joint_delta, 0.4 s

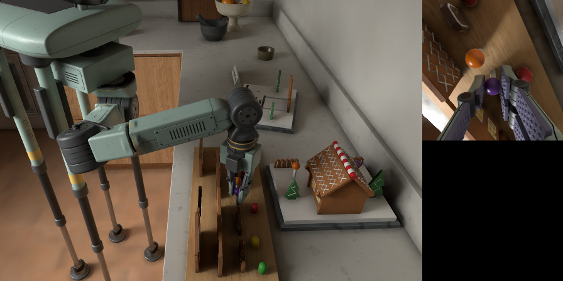R joints 61 105 -75 99 -72 102 -50, 706 -78 70, 0 0 -100, 100 3 0, 20. Torso joints 618. Base. Camera 977 -648 682, -43 69 -59, 85 53 0

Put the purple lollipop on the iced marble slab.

R490532530466531533490497 B500500500
